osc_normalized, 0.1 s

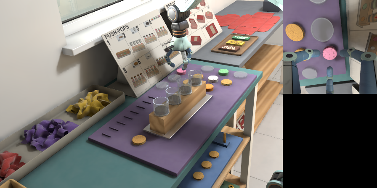R 570 -154 51, 0 0 -100, 74 -67 0, 56, tips 0 -36 137, 31 18 137, -31 18 137. Base. Camera -99 985 651, 55 -68 -48, -81 -58 -10

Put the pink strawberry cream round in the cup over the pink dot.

[-0.002, 0.000, -0.057, 0.000, 0.000, 0.000, 0.22, 0.000, 0.000, 0.000, 0.000, 0.000, 0.000, 0.000, 0.000, 0.000, 0.000, 0.000, 0.000]
